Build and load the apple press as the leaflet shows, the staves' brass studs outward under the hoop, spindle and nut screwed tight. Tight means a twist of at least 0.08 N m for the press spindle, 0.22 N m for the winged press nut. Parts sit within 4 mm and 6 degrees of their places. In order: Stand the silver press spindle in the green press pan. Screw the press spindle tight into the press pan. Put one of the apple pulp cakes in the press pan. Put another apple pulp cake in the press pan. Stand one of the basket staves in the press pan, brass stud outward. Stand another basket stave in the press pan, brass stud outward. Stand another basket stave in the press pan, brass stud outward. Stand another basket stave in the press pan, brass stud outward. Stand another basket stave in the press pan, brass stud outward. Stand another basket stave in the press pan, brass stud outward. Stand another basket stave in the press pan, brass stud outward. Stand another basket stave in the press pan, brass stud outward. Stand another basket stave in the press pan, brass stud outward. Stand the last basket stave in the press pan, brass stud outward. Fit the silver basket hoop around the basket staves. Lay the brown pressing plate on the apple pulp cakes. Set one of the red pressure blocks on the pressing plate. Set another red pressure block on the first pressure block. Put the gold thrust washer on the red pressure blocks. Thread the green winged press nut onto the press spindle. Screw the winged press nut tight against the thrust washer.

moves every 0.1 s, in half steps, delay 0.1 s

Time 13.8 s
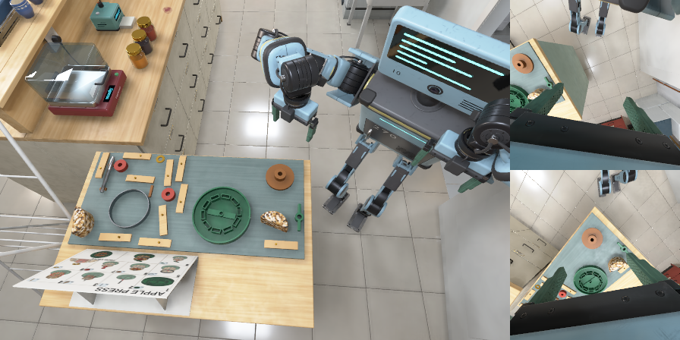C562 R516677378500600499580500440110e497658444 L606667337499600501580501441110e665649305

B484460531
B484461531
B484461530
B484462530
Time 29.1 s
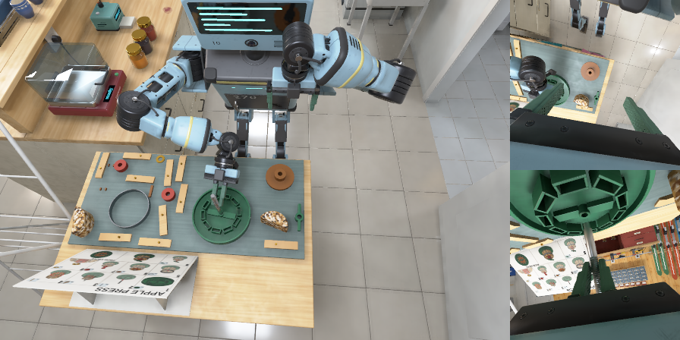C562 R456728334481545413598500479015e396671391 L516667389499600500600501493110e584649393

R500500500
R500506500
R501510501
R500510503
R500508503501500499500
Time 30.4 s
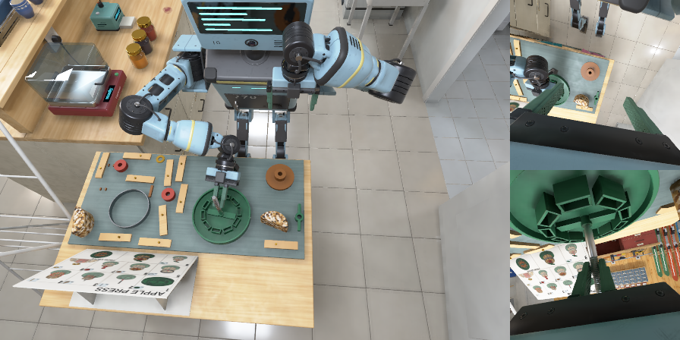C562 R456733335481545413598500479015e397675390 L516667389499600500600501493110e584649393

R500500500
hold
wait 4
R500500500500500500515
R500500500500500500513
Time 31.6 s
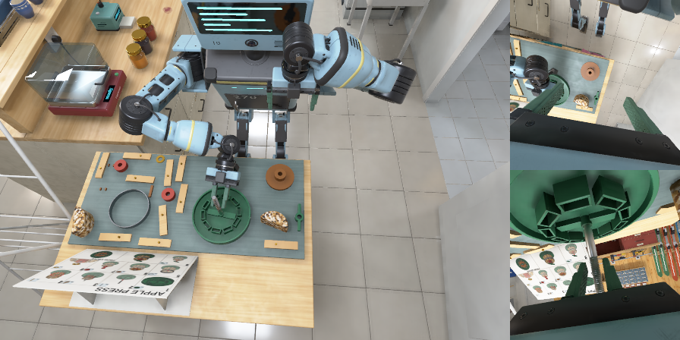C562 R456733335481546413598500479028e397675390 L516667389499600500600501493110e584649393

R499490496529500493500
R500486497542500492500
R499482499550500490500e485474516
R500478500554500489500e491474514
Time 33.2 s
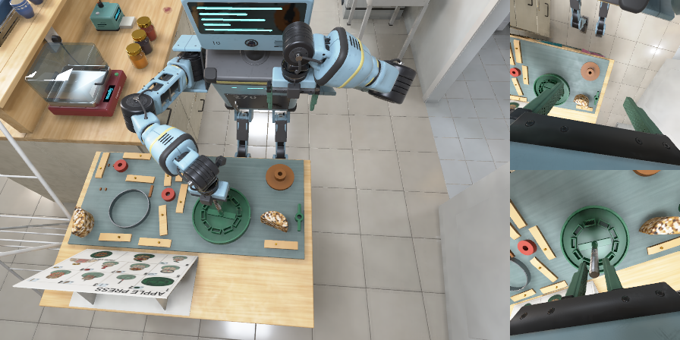C562 R456720335500600501598500479028e402671389 L516667389499600500600501493110e584649393

hold
R499502501499474499497e493498504
R498500504499444499500
R498500504499420499500
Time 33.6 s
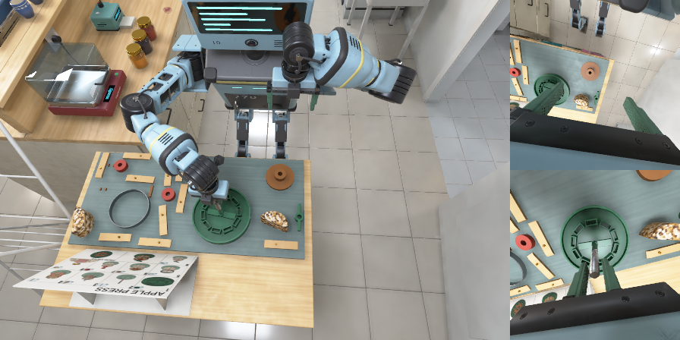C562 R456720335500600500600500500025e401671389 L516666389499600500600501493110e584649393

R500502503500404500500e497506500
R500500500499396501500
R501498499499396501500
R500500500500412500500
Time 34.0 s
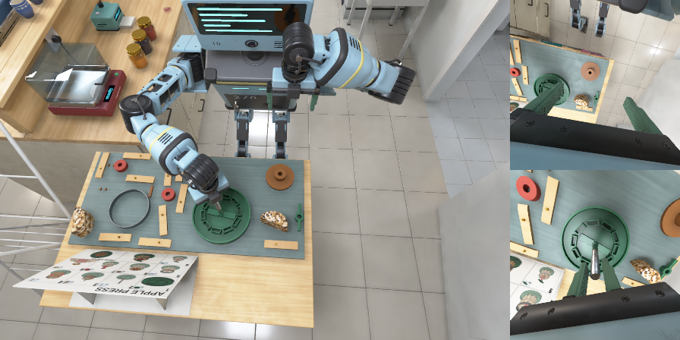C562 R456720335500600499567500574025e400674389 L516666389499600500600501493110e584650393

R500502500500438500500
R499500499500490500500e497498503
R500500500500544500487e501492501
R500500500500586500500
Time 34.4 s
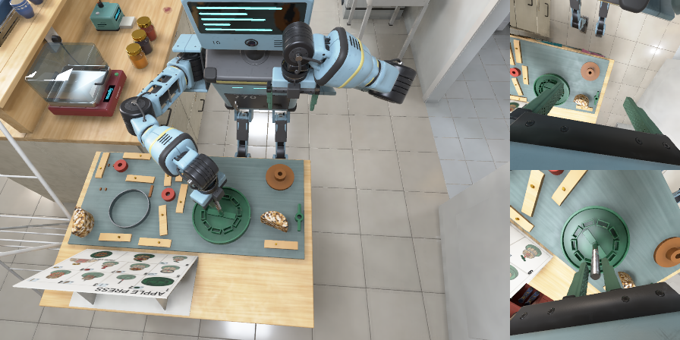C562 R456719335500600499566500575018e400674389 L516666389499600500600501493110e584649393

R500504500500606500500e501492501
R500502500500614500500
R500502500500616500500e500486506
R500502500501616499494
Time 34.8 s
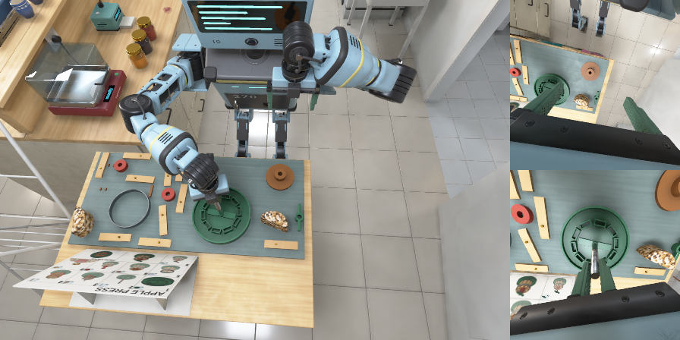C562 R456720335500600499600500491016e400672389 L516667389499600500600501493110e584649393

R497502500501616499500e501484504
R497502500500616500500
R497502500500616500500
R497502500501616499500e503488503
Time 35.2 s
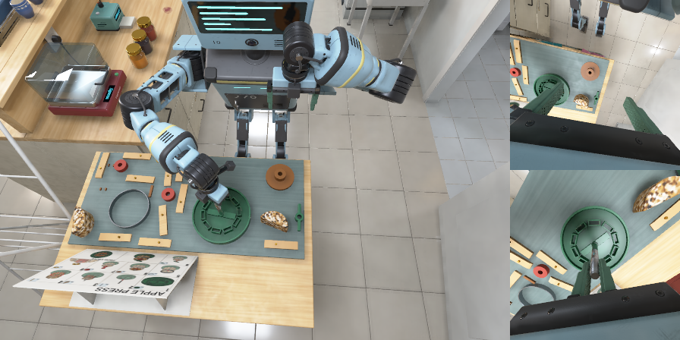C562 R456720335500600499558499418016e401669390 L516667389499600500600501493110e584649393

R497502500501616499500
R497502500500616500500e505484503
R497502500500614500500
R497502500500598500500e503484506
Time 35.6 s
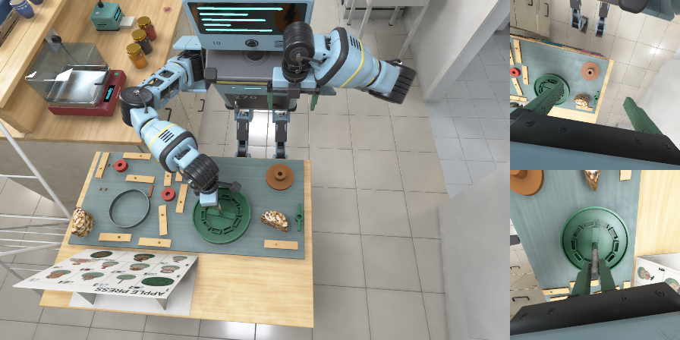C562 R456720335500600499476499403016e402665391 L516667389499600500600501493110e584649393

R497502500500574500500
R497502503500542500500
hold
hold
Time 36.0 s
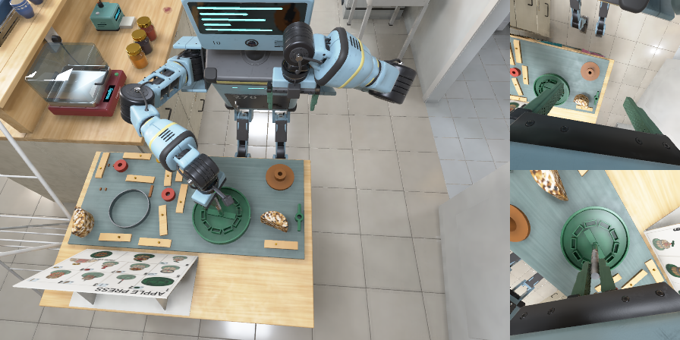C562 R456720335500600499452500412016e402664391 L516667389499600500600501493110e584649393

hold
R499500501500500500500
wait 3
R500500500500500500500
hold
hold
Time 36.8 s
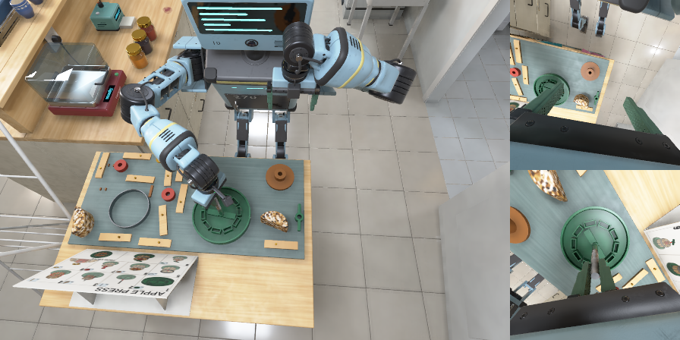C562 R456720335500600499451500413016e402664391 L516667389499600500600501493110e584649393

hold
R499500501500494500515
R499502501500474500509
R499502501500450500500
R500502500500426500500
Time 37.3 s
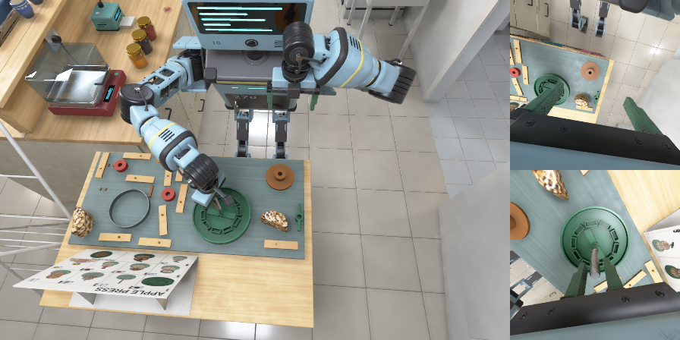C562 R456720336500600499469500405025e402665391 L516667389499600500600501493110e584649393

R500500500500410500500e499510496
R499500499500404500500
R500498500500402500500
R500500500500402500500e500512494
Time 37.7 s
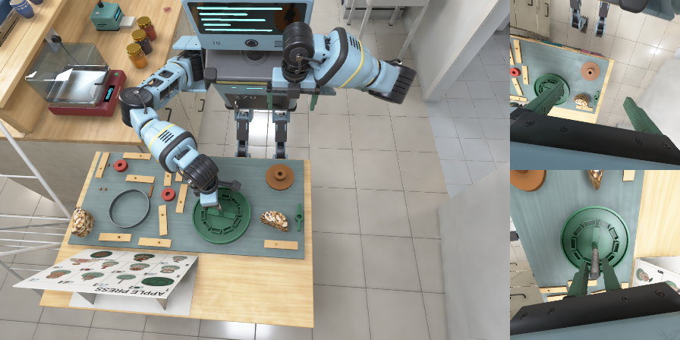C562 R456720335501600500538499407025e401668390 L516667389499600500600501493110e584649393

R500500500500402500500
R500500500500402500500
R500502500499406501500e497506500
R500502500500420500500
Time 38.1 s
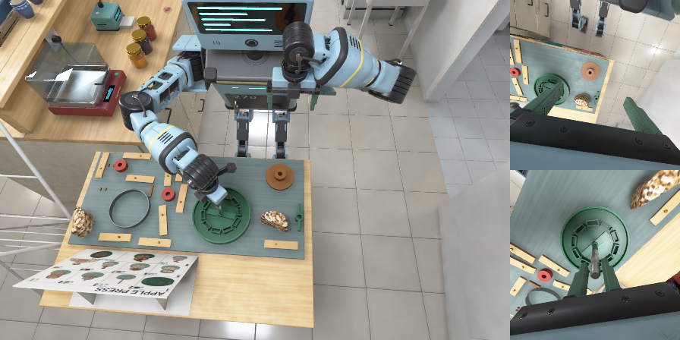C562 R456720335500600499590500456025e400670390 L516667389499600500600501493110e584649393

R500498500500442500500
R500500500500488500500
R500500500500536500475
R500500500500572500500
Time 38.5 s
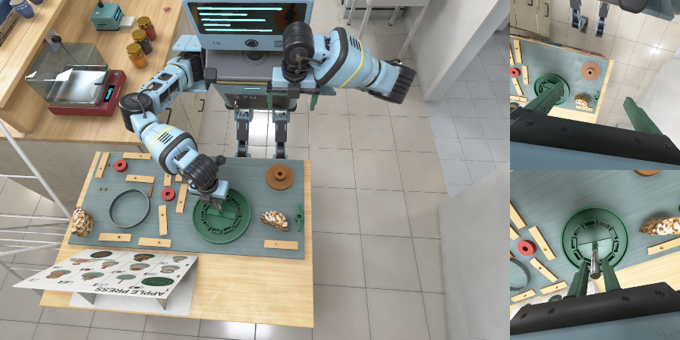C562 R456720335500600500596500473024e400671389 L516667389499600500600501493110e584649393

R500500500500590500500e501486504
R497500500500598500500
R497500500500598500500
R497500500500598500500e504482504
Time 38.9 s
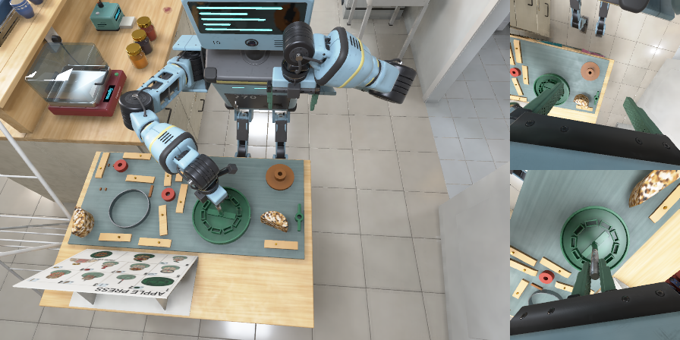C562 R456720335500600500558499419016e401669390 L516667389499600500600501493110e584649393

R497500500500598500500
R497500500500598500500
R497500500500596500500
R499500501500582500500e505486503
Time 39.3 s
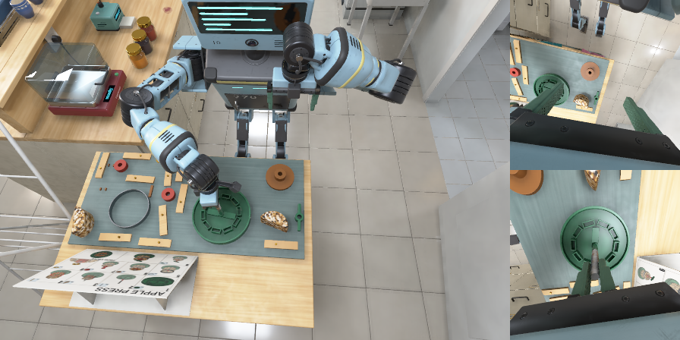C562 R456720335500600499480499402016e402666391 L516667389499600500600501493110e584649393

R499500501500562500500
R499500501500536500500
hold
hold
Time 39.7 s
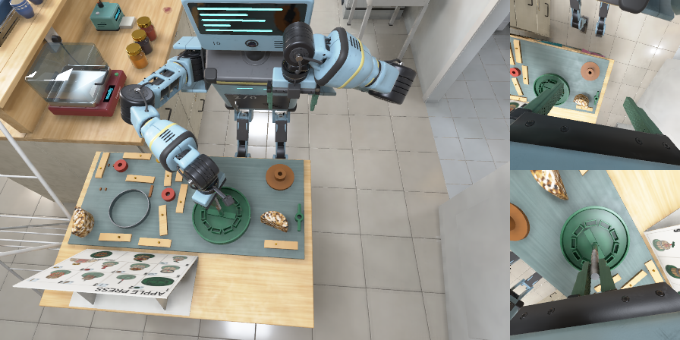C562 R456720335500600499452499413016e402664391 L516667389499600500600501493110e584650393

hold
R499500501500474500514
R499500501500446500510
R499500501500424500500e497508497
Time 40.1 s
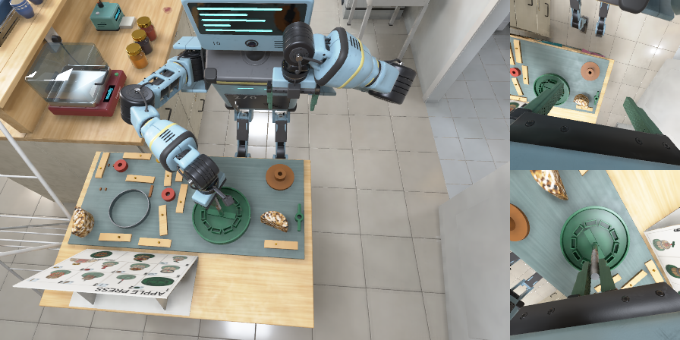C562 R456720335500600499469499405026e402666391 L516667389499600500600501493110e584650393

R500500500500410500500
R500500500500404500500
R500500500500402500500e499510496
R500500500500402500500
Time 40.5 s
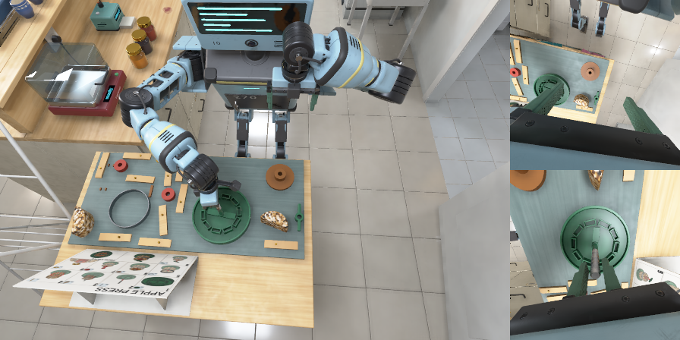C562 R456720336501600499529499404026e401668390 L516667389499600500600501493110e584649393

R500500500500402500500
R500502500500402500500
R499500499500406500500e502508496
R500500500500420500500
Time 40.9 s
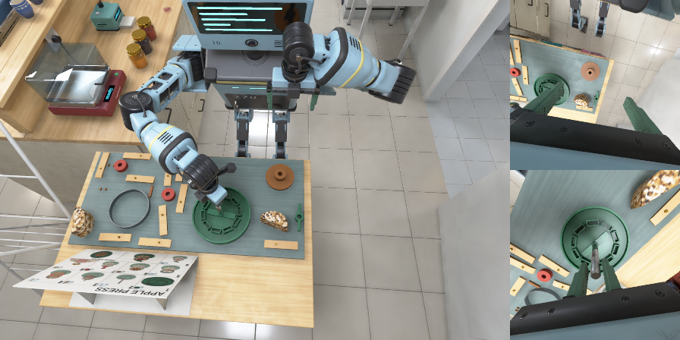C562 R456720335501600500586499449026e400671389 L516667389499600500600501493110e584650393

R501498499499442501500
R500500500500488500500
R500500500500536500475
R500500500500572500500e501486504
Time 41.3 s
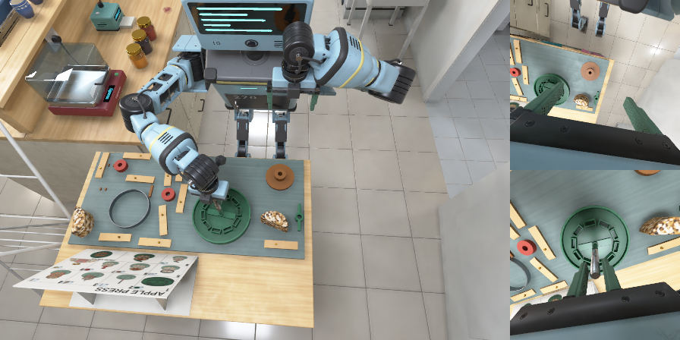C562 R456720335500600500596499473025e400672389 L516667389499600500600501493110e584650393

R500500500500590500500
R499500501500598500500
R499500501500598500500e504488502
R499500501500598500500
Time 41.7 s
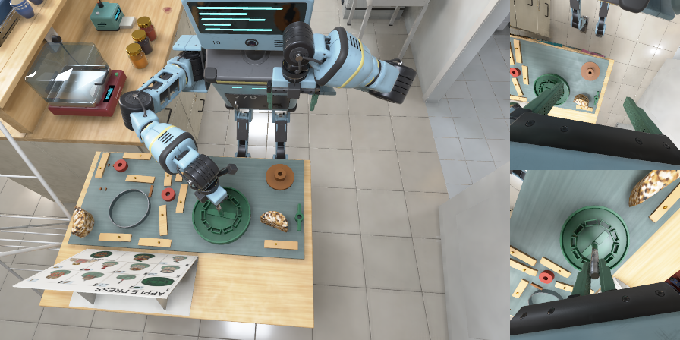C562 R456720335500600499558499419016e401669390 L516667389499600500600501493110e584650393

R499500501500598500500
R500500500500598500500e504484504
R500500500500596500500
R500500500500582500500
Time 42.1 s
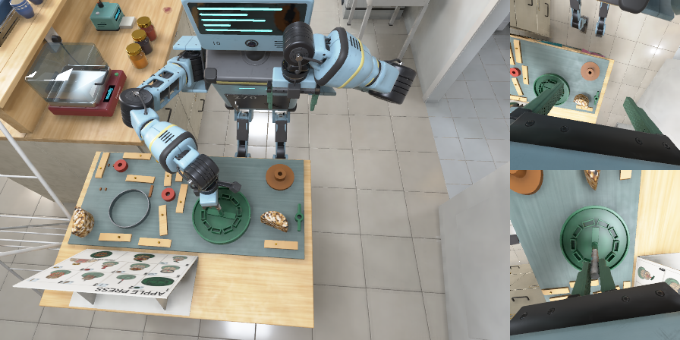C562 R456720335500600499480499402016e402666391 L516666389499600500600501493110e584649393

R499500501500562500500e503490503
R499500501500534500500
R500500500500512500500
hold
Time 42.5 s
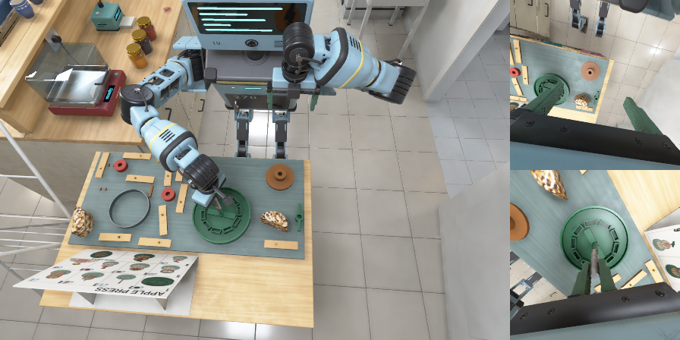C562 R456720335500600499452500412016e402664391 L516667389499600500600501493110e584649393

hold
R499500501501474499515
R499500501501446499510
R500500500500424500500e499510496
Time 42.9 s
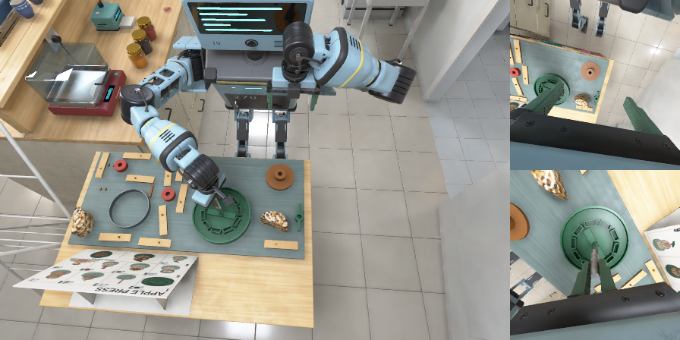C562 R456720336501600500470500405031e402666391 L516667389499600500600501493110e584649393

R500500500500410500500
R501500499500404500500e500508497
R500500500500402500500
R500498500500402500500
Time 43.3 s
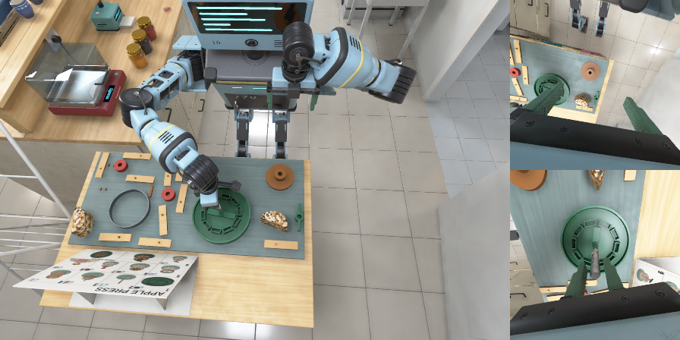C562 R456720335500600500530500405026e401668390 L516667389499600500600501493110e584650393

R500500500500402500500
R500502500501402499500e496512498
R500500500500406500500
R500500500500420500500
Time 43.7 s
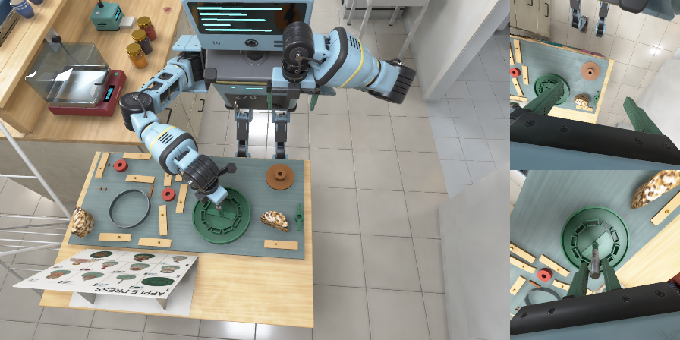C562 R456720335500600500590500457026e401671389 L516666389499600500600501493110e584649393

R500502500500442500500
R499500499500490500500
R500500500500536500475e503488503
R500500500500572500500
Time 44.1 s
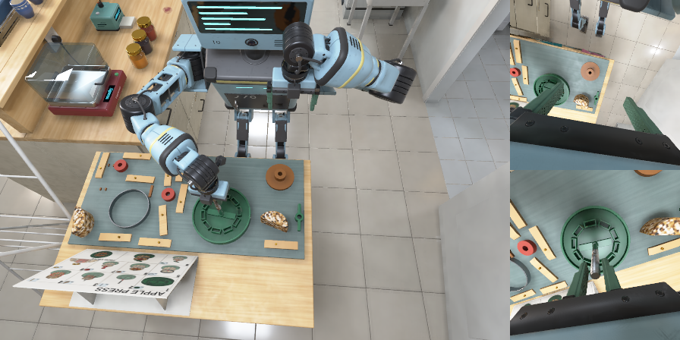C562 R456720335500600500595500467017e401671389 L516667389499600500600501493110e584649393

R501500501500590500500
R499500501500596500500
R499500501501598501500e505484503
R499500501501598501500
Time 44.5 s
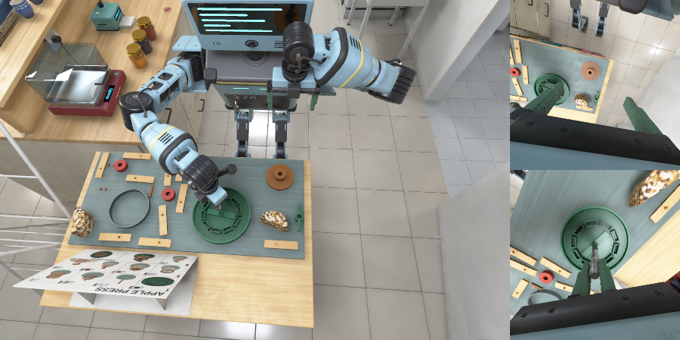C562 R456720335501600500559500419016e401669390 L516667389499600500600501493110e584650393

R499500501501598501500
R499500501501598501500e507486502
R499500501501596501500
R500500500501582501500
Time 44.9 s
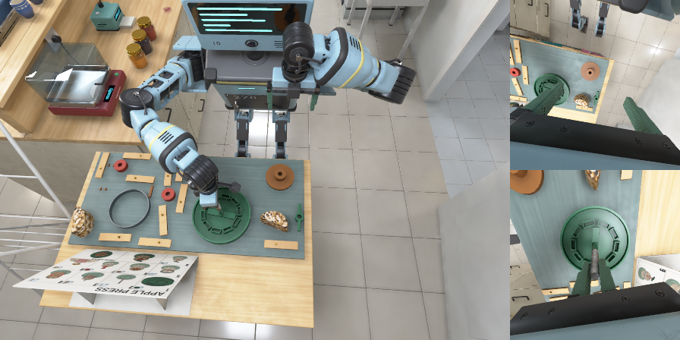C562 R456720335501600500489500401016e401666391 L516667389499600500600501493110e584650393

R500500500501562501500
R499500501501534501500
R499500501501512501500
hold
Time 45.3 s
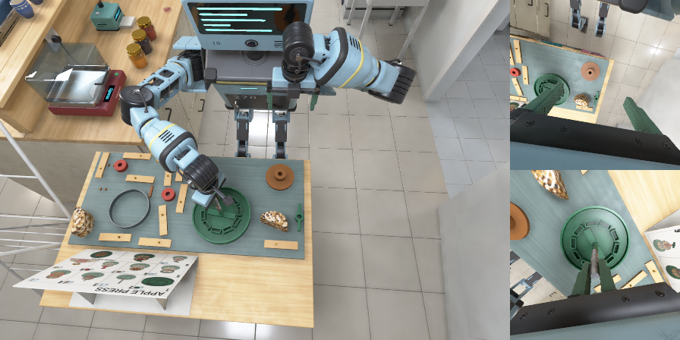C562 R456720335501600500452500412016e402665391 L516667389499600500600501493110e584650393

hold
R500498500501476501514e504494502
R500498500501448501509
R500498500501426501500
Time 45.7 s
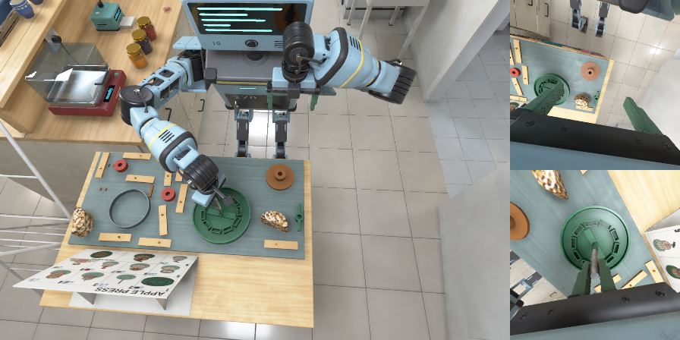C562 R456720335500600500464500407028e402665391 L516666389499600500600501493110e584649393

R500502500501410501500
R499500499500404500500e499510496
R500500500501402499500
R500500500501402499500
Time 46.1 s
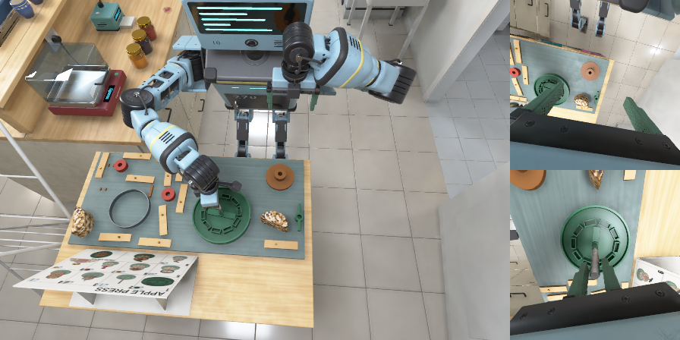C562 R456720335500600500529500404025e402668390 L516667389499600500600501493110e584649393

R500502500500402500500
R500500500500402500500e497506500
R501500501501406499500
R500500500501418499500
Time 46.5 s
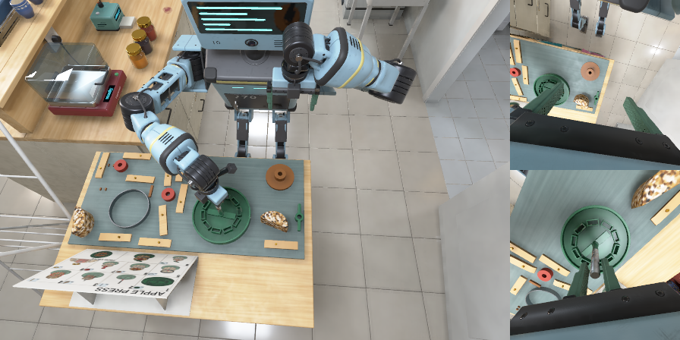C562 R456720335500600501590500457025e401671389 L516667389499600500600501493110e584649393

R500500500500442500500
R500500500500490500500
R500500500500538500475
R500500500499572501500e501486504
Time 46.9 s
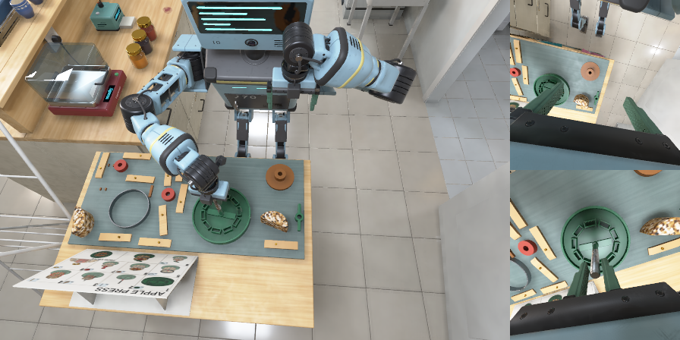C562 R456720335500600501596500472025e401672389 L516667389499600500600501493110e584649393

R500500500499590501500
R499500501501596501500
R499500501501598501500e507486502
R499500501500598503500
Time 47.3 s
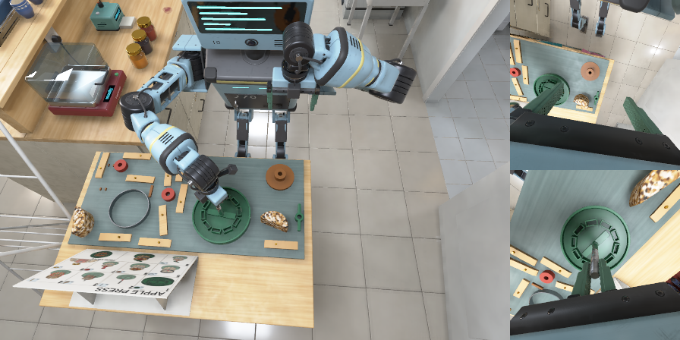C562 R456720335500600500558500419016e401669390 L516667389499600500600501493110e584649393

R499500501500598503500
R500500500500598503500e507482505
R500500500501594501500
R500500500501580501500
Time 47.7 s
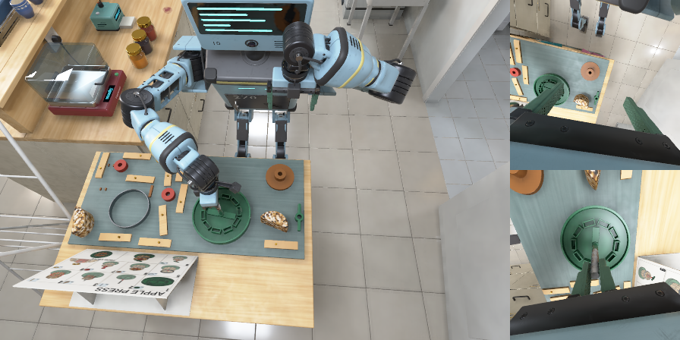C562 R456720335500600500480500402016e402666391 L516666389499600500600501493110e584649393

R499500501501562501500
R499500501501536501500
hold
R500500500501502501500
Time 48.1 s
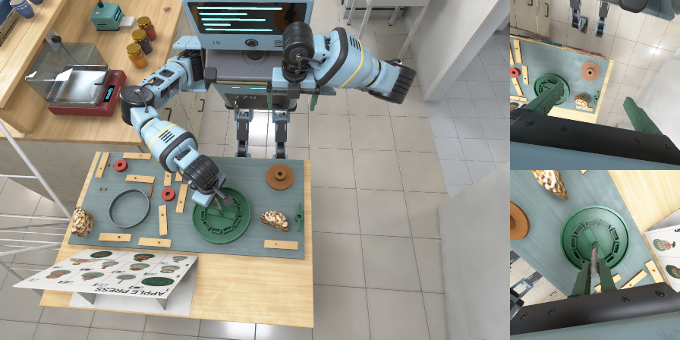C562 R456720335500600500452500412016e402665391 L516667389499600500600501493110e584649393

hold
R500500500501496501515
R500502500500476500509
R499502499500452500500e500500500
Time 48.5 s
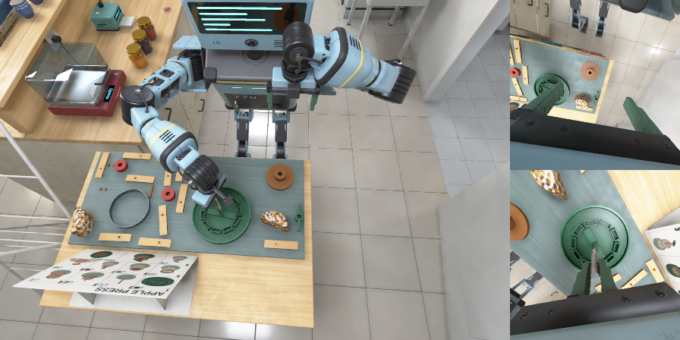C562 R456721335500600500463500407025e402666391 L516667389499600500600501493110e584649393

R497502500500426500500
R500500500500410500500
R500500500501404499500
R500498500501402499500e499512496
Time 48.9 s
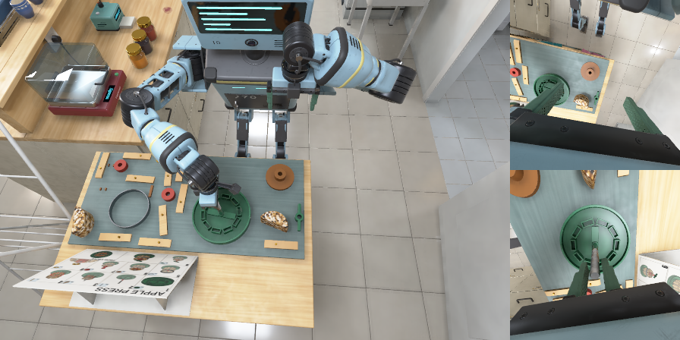C562 R456720335500600500529500404025e401668390 L516667389499600500600501493110e584649393

R500500500500402500500
R501500501500402500500
R500500500500402500500e499506499
R500500500500406500500
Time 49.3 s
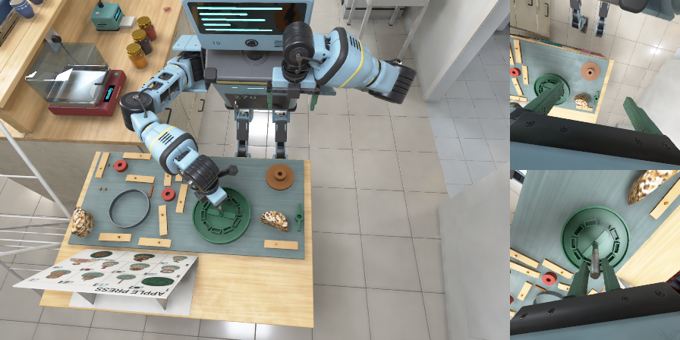C562 R456720335500600500586500449025e401670389 L516666389499600500600501493110e584649393

R500500500500420500500
R500502500501442499500
R500500500500488500500
R500500500500538500475
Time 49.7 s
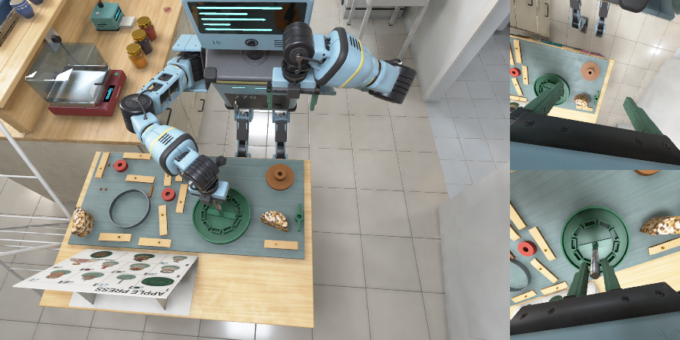C562 R456721335500600500597500477025e401672389 L516667389499600500600501493110e584649393

R500500500500572500500e501486504
R500500500500590500500
R497500500500598503500
R497500500500598503500
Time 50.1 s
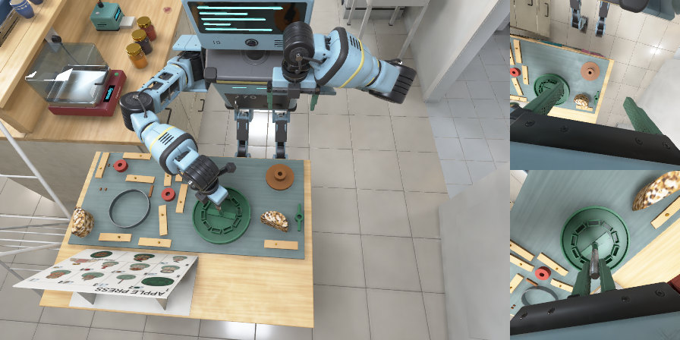C562 R456721335500600500558500419016e401670389 L516667389499600500600501493110e584649393

R497500500500598503500e503484506
R497500500501598501500
R499500501500598503500
R499500501500594503500e505482506
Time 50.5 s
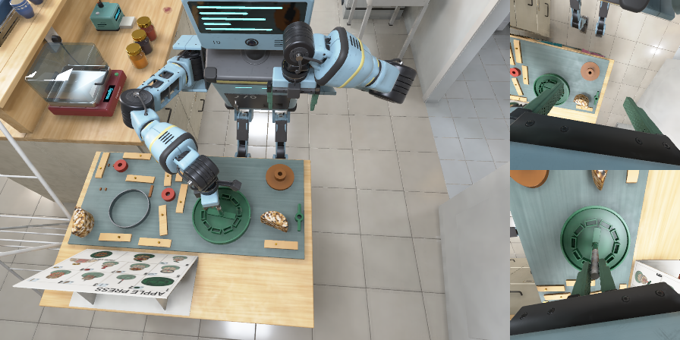C562 R456721335500600500488500401016e401667390 L516667389499600500600501493110e584649393

R497500500501580501500
R497500500501564501500
R497500500501536501500
R499500501501512501500
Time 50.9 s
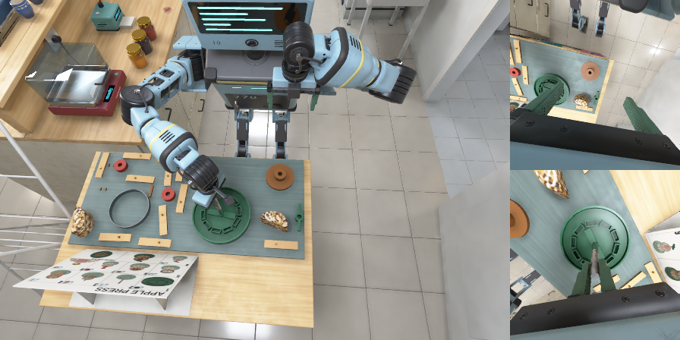C562 R456721335500600500453500412016e402665391 L516667389499600500600501493110e584649393

hold
hold
R497500500501474501514
R497500500501446501509
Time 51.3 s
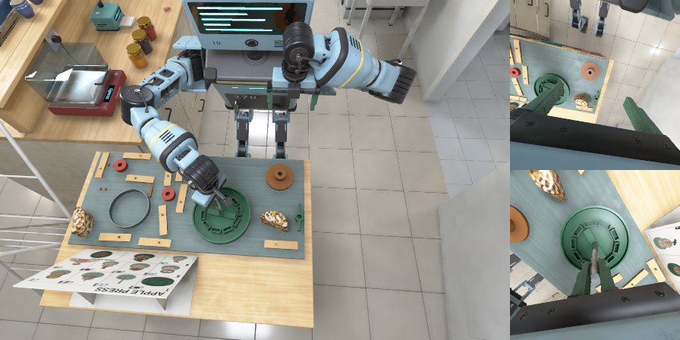C562 R455721335500600500463500407028e402666391 L516667389499600500600501493110e584649393

R500500500500424500500e500506497
R503502500500410500500
R501500501500404500500
R500500500501402499500e499512496
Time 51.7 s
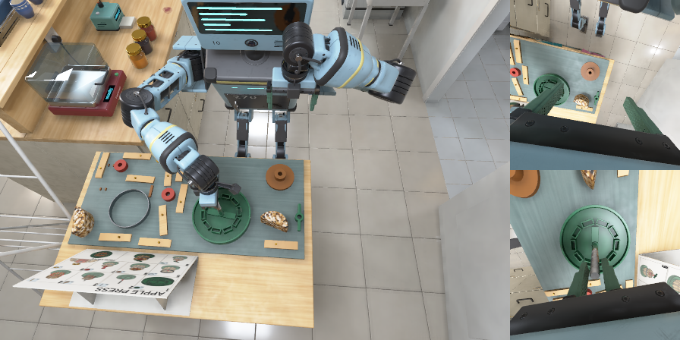C562 R456721335500600500529500404025e401668390 L516667389499600500600501493110e584649393

R499500499501402499500
R500500500500402500500
R500500500500402500500e497512497
R500500500500406500500
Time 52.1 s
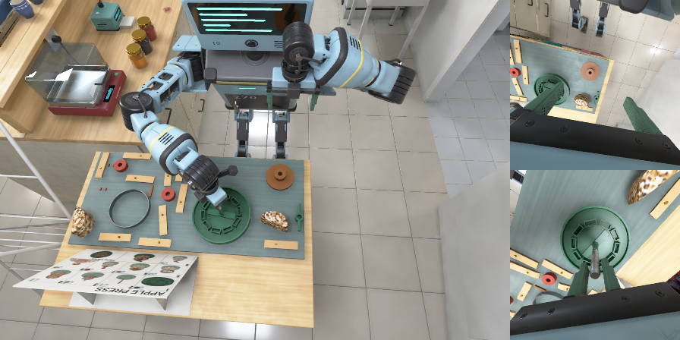C562 R456721335500600500581500441025e401671389 L516667389499600500600501493110e584649393

R500500500500420500500
R500500500500442500500
R500500500500488500500e503494500
R500500500500536500476
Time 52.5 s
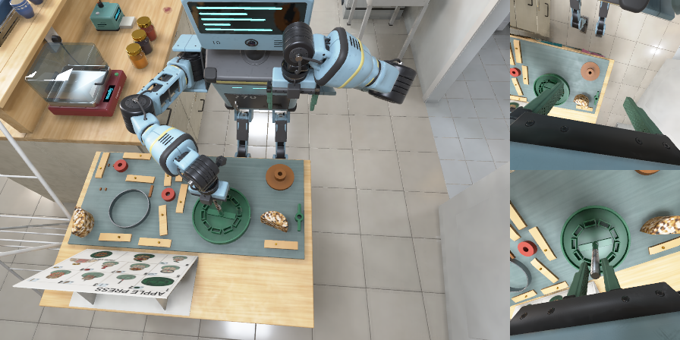C562 R455721335500600500596500473025e401672389 L516667389499600500600501493110e584649393

R500500500500572500500
R500500500500592500500
R497500500500598500500e501484504
R497500500500598503500
